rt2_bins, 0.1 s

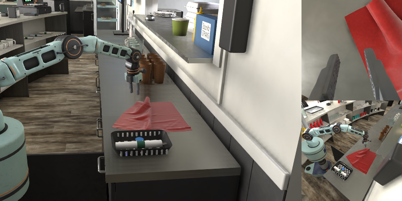R 819 -127 60, 16 2 -99, 2 -100 -1, 34. Camera -526 -1164 642, 77 53 -34, 58 -81 4

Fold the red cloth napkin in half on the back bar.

0 125 126 127 130 131 106 145
